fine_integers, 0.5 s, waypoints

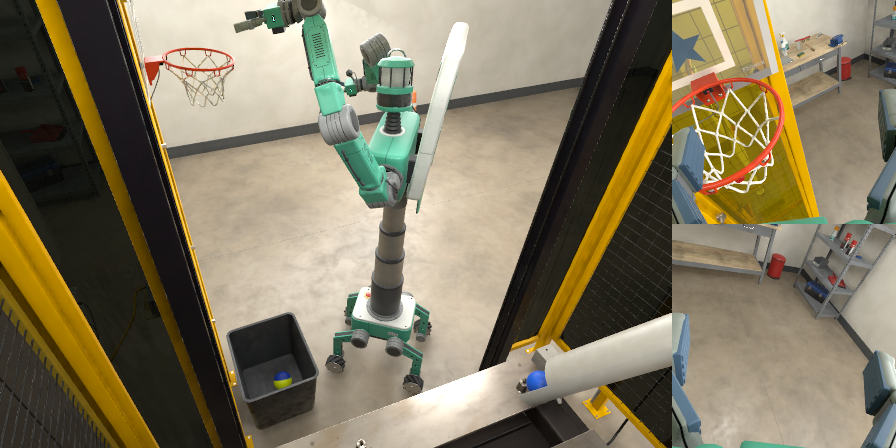R 428 -426 749, 96 17 -22, 20 -97 12, 116. L 468 320 1243, 96 21 -18, 21 -98 -1, 116. Base. Camera -185 1550 1591, 22 -74 -63, -96 -28 0
42775,-42590,74924,-24002,-3657,-19441,11600,46807,32022,124326,-23018,-2419,-19105,11599,0,0,0

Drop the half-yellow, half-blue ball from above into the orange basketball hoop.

42805,-42656,74899,-23996,-3656,-19445,11600,45992,29573,124111,-23068,-2421,-19062,11600,1,-6,-4
